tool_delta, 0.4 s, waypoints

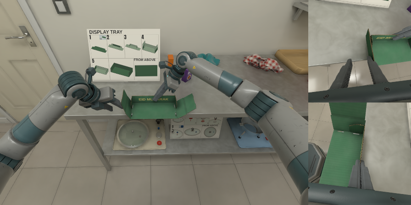R 7 556 568, -50 86 -1, -2 1 100, 1. L -177 518 469, 26 86 43, 95 -30 2, 45. Base. Head 0 46. Camera 1451, 0 72 69, 100 0 0

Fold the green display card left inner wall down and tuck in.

R500531499500500500499 L536541515532499515501 B500500500
